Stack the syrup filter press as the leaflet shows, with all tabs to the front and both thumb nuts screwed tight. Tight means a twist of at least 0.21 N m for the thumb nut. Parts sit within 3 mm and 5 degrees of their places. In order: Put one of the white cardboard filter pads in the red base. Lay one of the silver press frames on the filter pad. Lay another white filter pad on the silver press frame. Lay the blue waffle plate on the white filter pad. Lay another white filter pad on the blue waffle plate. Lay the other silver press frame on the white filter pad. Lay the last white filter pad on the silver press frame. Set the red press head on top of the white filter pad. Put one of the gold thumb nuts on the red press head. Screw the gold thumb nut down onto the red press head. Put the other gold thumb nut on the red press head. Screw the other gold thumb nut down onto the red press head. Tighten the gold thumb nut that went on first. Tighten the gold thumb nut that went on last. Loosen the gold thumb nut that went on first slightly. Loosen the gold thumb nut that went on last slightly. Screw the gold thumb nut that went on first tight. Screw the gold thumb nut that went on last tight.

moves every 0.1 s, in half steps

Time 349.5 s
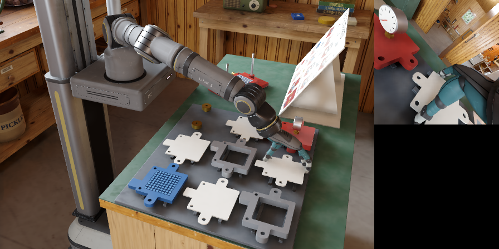C533 R566653440502600499594498465080t514484601i517592603m503593604e477591491

R499498497511500494500
R499498497512502492500
R499498497514502493500
R499498497514500493500t499510503i500497501m501496500
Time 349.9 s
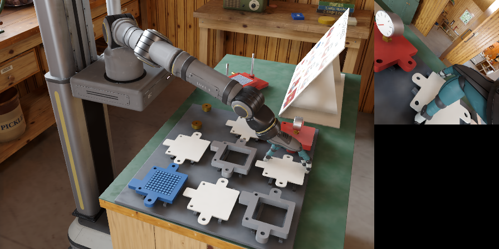C533 R566653439506600506593497464080t514484601i517591603m503593604e477593490

R498498499511500494500
R498500499509500495500
R498500499508500497500
R498502499
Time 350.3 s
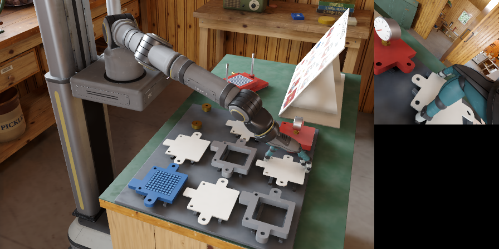C533 R566653439509599513593496464080t513487602i517588605m503594604e477596490

R500500500i500499501m500496501
Rt500505502
hold
Ri501500500m500496501
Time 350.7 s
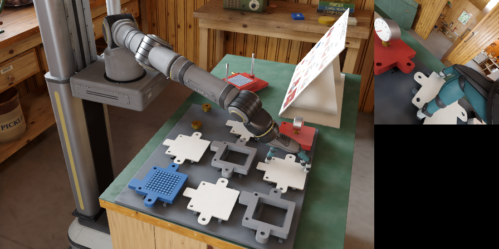C533 R566653439509599514593496464080t513490604i517586605m503593604e477597490

Rt500505501i501499500m500495501
Rt500505502i500498501m500494502
hold
Rm500495501
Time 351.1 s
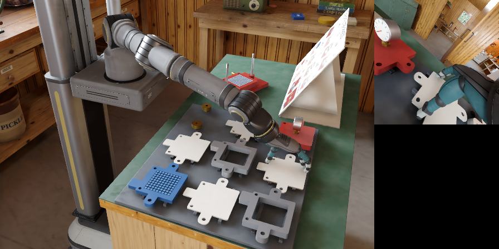C533 R566653439509599513593496464080t513491604i517585606m503592605e477597490

R500500500t500504501m500496501
R500488500t500501500i500501500m500499500
R502474501500502500500t500499500m500501500
R500462500500508500500i500502499m500501499
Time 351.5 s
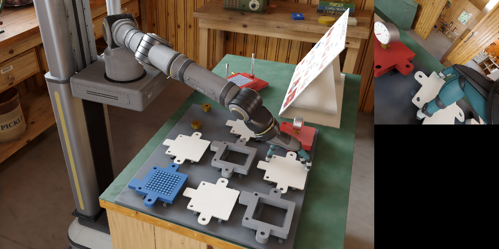C533 R566650439509599513593496463080t513490603i517585606m503593604e477596490

R496464500499516502500t500499500
R491476500498526504500i500504499m500499500
R488488501500534504500m500497502
R487498501500540504500
